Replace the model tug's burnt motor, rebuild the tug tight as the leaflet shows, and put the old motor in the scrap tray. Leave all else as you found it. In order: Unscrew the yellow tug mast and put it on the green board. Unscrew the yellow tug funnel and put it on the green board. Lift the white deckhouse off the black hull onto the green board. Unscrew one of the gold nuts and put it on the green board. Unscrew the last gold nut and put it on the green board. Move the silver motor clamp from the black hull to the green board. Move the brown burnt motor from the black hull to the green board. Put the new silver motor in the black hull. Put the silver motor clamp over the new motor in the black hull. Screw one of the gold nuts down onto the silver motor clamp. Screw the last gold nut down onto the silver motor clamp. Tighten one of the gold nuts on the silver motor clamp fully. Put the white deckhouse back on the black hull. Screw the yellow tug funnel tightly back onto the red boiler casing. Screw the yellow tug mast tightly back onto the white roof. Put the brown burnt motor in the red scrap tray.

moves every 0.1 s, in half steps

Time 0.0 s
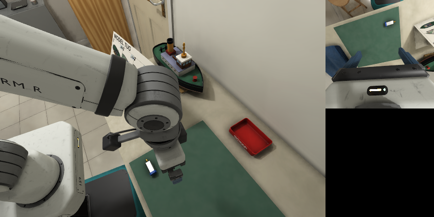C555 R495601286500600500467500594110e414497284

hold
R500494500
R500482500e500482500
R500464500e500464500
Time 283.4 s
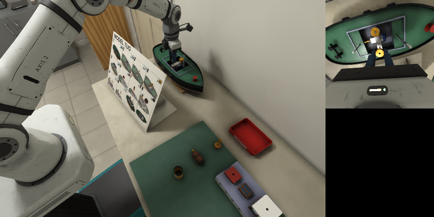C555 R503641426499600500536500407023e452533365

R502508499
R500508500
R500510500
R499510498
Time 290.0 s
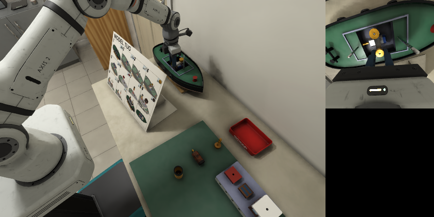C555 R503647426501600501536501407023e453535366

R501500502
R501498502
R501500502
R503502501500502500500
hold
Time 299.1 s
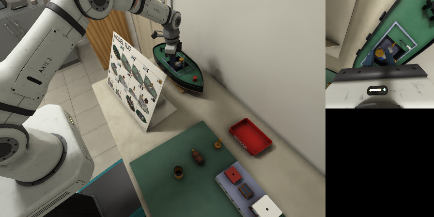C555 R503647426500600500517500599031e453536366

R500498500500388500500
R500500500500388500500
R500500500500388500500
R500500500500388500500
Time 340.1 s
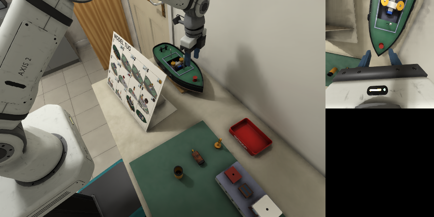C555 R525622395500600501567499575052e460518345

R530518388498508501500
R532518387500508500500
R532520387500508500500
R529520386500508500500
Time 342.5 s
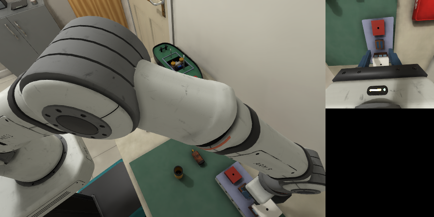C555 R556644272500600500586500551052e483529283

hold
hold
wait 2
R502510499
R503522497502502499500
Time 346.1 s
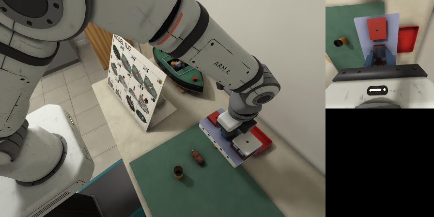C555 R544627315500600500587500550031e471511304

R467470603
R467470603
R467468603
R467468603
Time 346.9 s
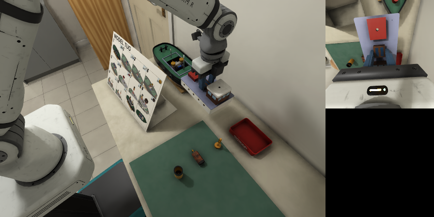C555 R531615358500600500587500550031e460505324

R467468603
R467468603
R467470603
R467470603
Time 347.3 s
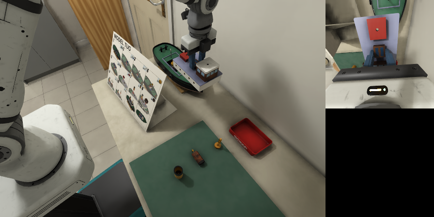C555 R524608379500600501587499550031e455505333

R467468603
R467468603
R467470603
R467476605
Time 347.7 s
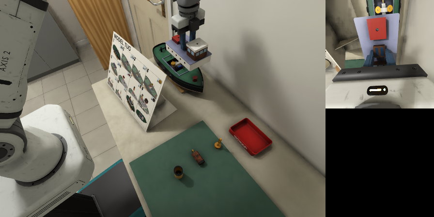C555 R518602401500600501587499550031e452508343

R467482605
R467492605
R467506603
R471530586
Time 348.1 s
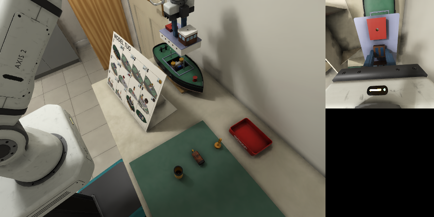C555 R511602422500600501587500550031e450517354

R478552566
R488572537500500500500
R495580515
R501568502
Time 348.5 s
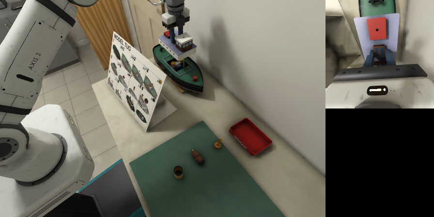C555 R509615429500600500587500550031e451527362

R500546500
R499520498
R499506498
hold
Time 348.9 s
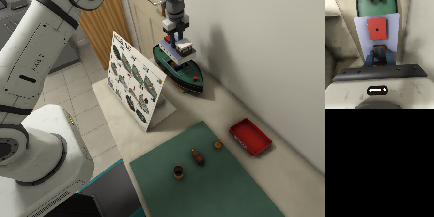C555 R509622429500600501587500550031e452529363

hold
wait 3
R499500498
R499504498
R500508500
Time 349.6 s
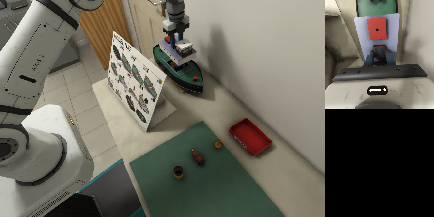C555 R509623429500600501587500550031e452529363

R500510500
R500510500
R497508499
R497508499
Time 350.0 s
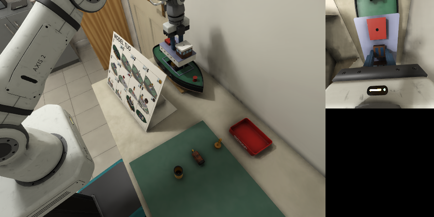C555 R509625429500600500587500550031e452530363

R500510500
R500510500
R500510500
R499510498
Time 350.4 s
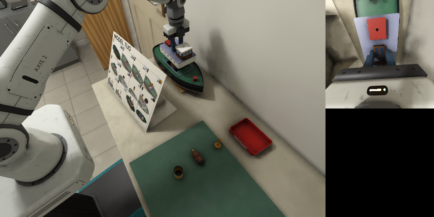C555 R509627429500600501587500550031e453531364

R499510498
R500510500
R500508500
R500498500
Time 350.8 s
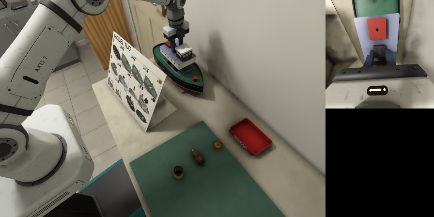C555 R509629429501600500587499550031e453533364

hold
hold
hold
hold
hold
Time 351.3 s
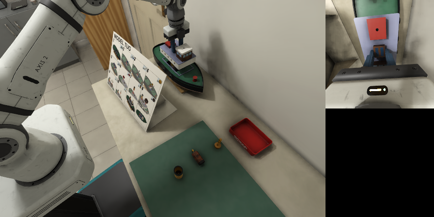C555 R509629429500600501587500550031e453532364

hold
R497500499
R497504499
R500508500
R500510500498500501500
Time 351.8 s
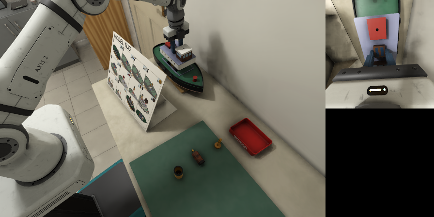C555 R509630429500600501587500550031e453533364

R500510500
R499508498
R499508498
R499508498
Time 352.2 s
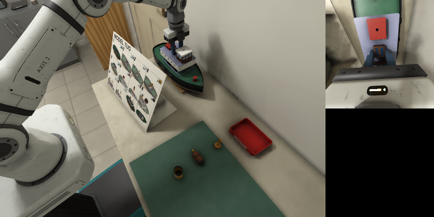C555 R509632429500600500587500550031e454534365

R500510500
R500510500
R500510500
R500508500
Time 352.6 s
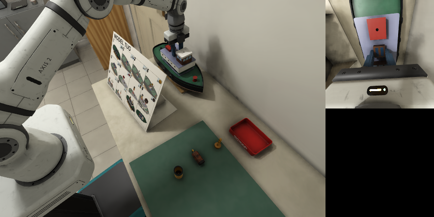C555 R509635429500600500587500550031e454536365

R500508500
R499508498
R499508498
R499508498
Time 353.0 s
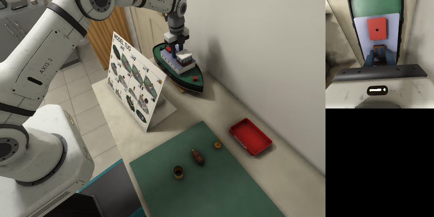C555 R509637429500600500587500550031e454537366

R500508500
R500510500
R498510501
R498508501
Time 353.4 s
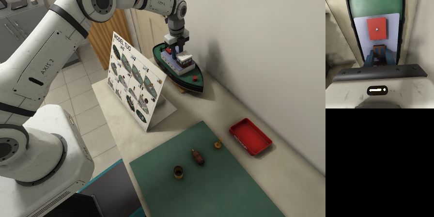C555 R509639429500600500587500550031e455538366

R500506500
R499506498
R499504498
hold
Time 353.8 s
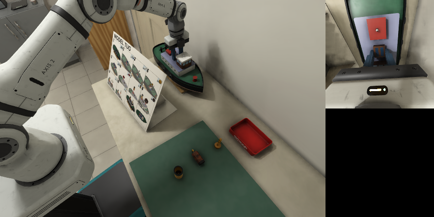C555 R509640429500600500587500550031e455539366

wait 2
R499502498
hold
R499504498
R500498500500500500500
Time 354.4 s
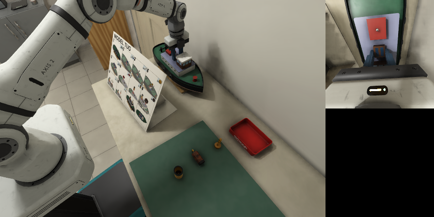C555 R509641429500600501587499550031e455538366

hold
hold
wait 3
R500500500498500501521
hold
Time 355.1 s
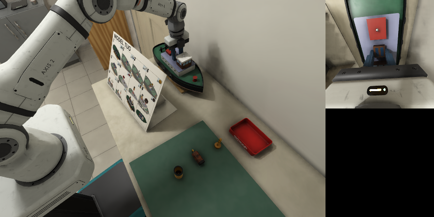C555 R509641429500600501587500550032e455539366

R499500498
hold
hold
hold
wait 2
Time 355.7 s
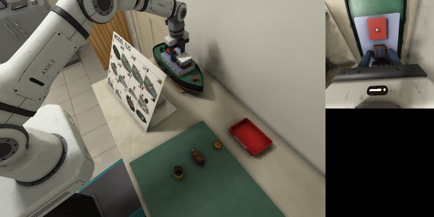C555 R509641429500600500587500550052e455539366

R500484500
R500466500
R500438500
R499420496
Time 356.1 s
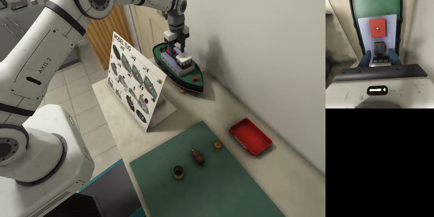C555 R509632429500600500587500550052e454535365

R499414487500496500500
R502424471500492500500
R510446443500484500500
R515468415500476500500
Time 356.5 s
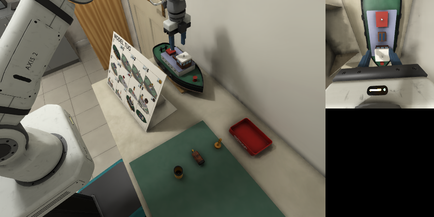C555 R510618421500600500582500557052e452524359

R516488397500470500500
R517502393500470500500
R516510391498470501500
R515510389498468501500
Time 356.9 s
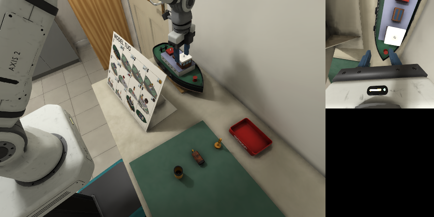C555 R513619399500600500568500573052e453513348

R513510388500468500500
R510510387500468500500
R506510388500468500500
R505510389500468500500
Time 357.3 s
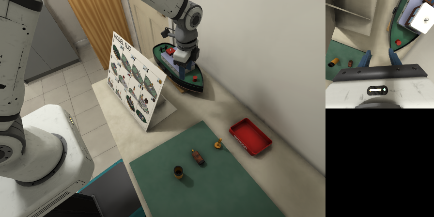C555 R515621376500600501549499587052e453505336

R503510390498468501500
R500510389498468501500
R496512388500468500500
R492512390500468500500
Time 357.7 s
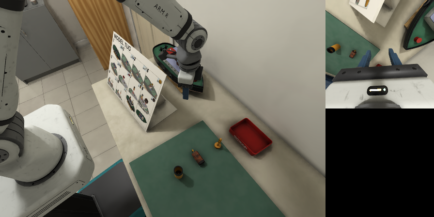C555 R514623353500600501528499596052e454500325

R489510388499468498500
R486510390499468498500
R484510391498468501500
R480512392498468501500
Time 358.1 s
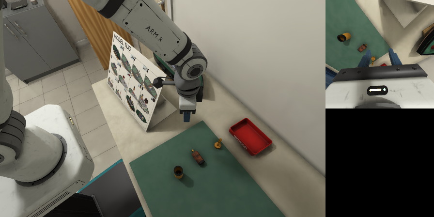C555 R511626330500600501505499600052e453496314

R477512391498468501500
R474512392500468500500
R472514393500468500500
R473522395500470500500
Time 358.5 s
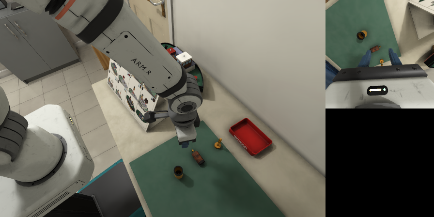C555 R506628308500600501482499598052e452494303

R475536400497472499500
R476552411497474499500
R481570434498480501500
R489578459500488500500
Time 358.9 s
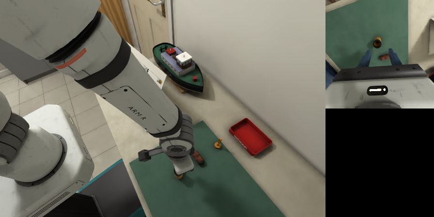C555 R501640292500600501466499594052e457497294

R495566482
R500544494
R499522498
hold
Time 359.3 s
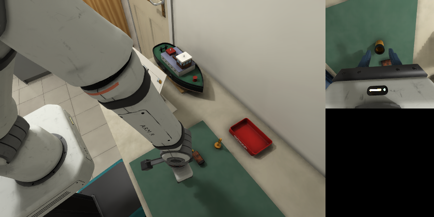C555 R501648290500600501465499594052e465503292

hold
hold
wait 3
R501514502
R503532501
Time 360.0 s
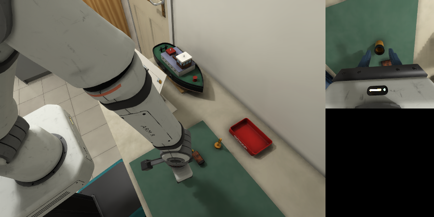C555 R501650290500600501465499594052e465504292

R502552499
R502558499
R500546500
R500530500
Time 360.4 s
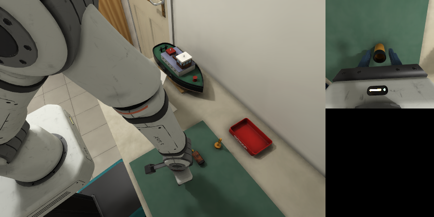C555 R501660290500600501465499594052e472512292

R500514500
hold
hold
R500498500498500501474
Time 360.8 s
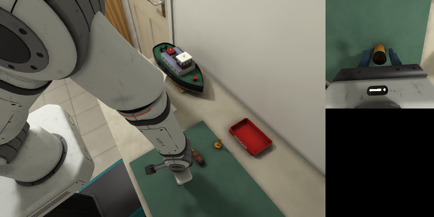C555 R501662290500600501465499594052e474514292

hold
hold
hold
hold
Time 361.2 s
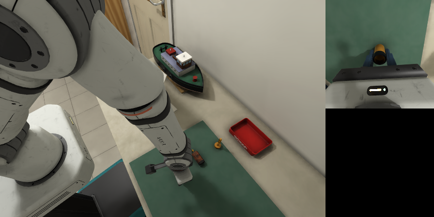C555 R501662290500600500465500594032e474514292

hold
hold
R500500500500500500491
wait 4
R500486500
R501472504500496500500
R510466526502484499500
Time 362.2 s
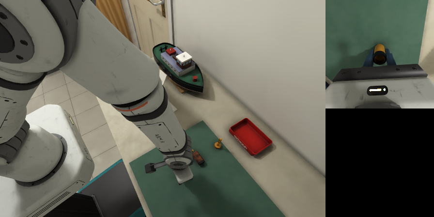C555 R501659290500600500464500593032e472511292

R519468550502468499500
R530468578500454500500
R536466595500444500500
R540464605500438500500
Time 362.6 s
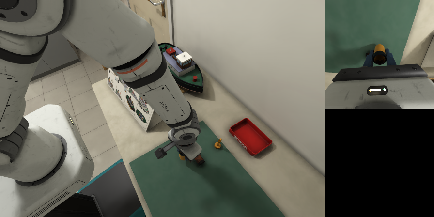C555 R508651307500600500434500575032e469508302

R540464605502436499500
R536464606502436499500
R532464606502436499500
R530464606500436500500
